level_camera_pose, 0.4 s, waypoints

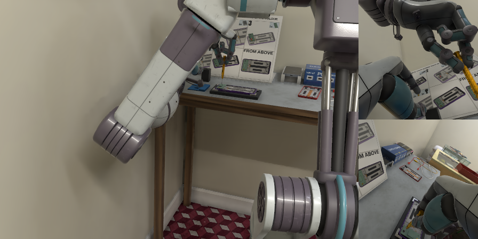R 182 316 1437, 9 99 5, 96 -7 -28, 0, tips 22 49 153, 25 67 154, 9 56 79. L 96 351 1527, 44 36 82, 4 91 -42, 12, tips 22 -35 154, 23 -82 155, 9 -54 92. Base. Camera 1254, 1 37 93, 100 -3 0
R545579609509599505596493472000t500500500i500500500m500500500 L524588632544536582504591458012t500500500i500500500m500500500 B500500500

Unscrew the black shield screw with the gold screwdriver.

R546580610507599507600493494000t503517494i503483493m500500501 L524587632544536582504591458013
